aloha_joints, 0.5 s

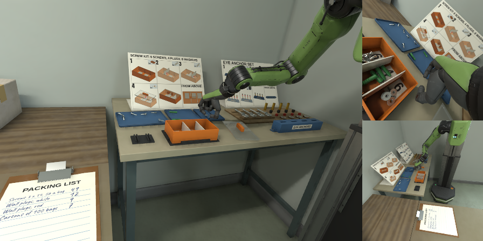R joints -26 44 121 -84 81, 324 -412 859, -2 -5 -100, 53 -85 3, 15, tips 18 26 106, 17 68 108, 6 44 72, -10 40 64. Torso joints 773. Base. Camera 608 359 1156, -20 -91 -37, -98 17 11
[-0.446, 0.768, 2.118, -1.471, 1.417, 0.15, 0.018, 0.026, 0.106, 0.017, 0.068, 0.108, 0.006, 0.044, 0.072, -0.010, 0.040, 0.064, 0.773, 0.000, 0.000, 0.000]

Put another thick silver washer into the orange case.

[-0.911, 1.338, 1.884, -0.849, 1.817, 0.16, 0.018, 0.027, 0.106, 0.017, 0.068, 0.108, 0.006, 0.044, 0.074, -0.010, 0.040, 0.065, 0.773, 0.000, 0.000, 0.000]
